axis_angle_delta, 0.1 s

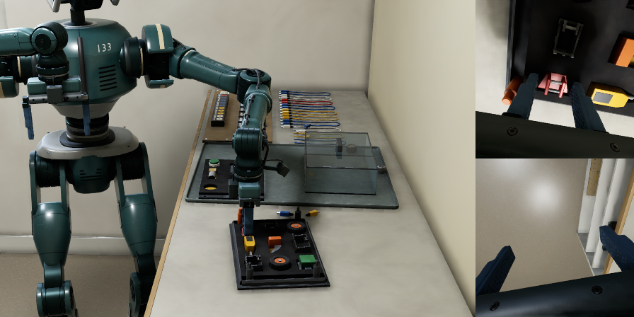R 465 -64 269, 0 0 -100, 0 100 0, 110. L 564 346 36, 0 0 -100, 99 -17 0, 42. Base. Camera 1950 -13 772, -90 22 -37, 23 97 0

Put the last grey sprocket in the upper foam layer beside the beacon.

right position: 0.0 0.0 0.0
left position: -0.2 0.1 2.5; rotation: -0.98 -0.01 0.17 0.1
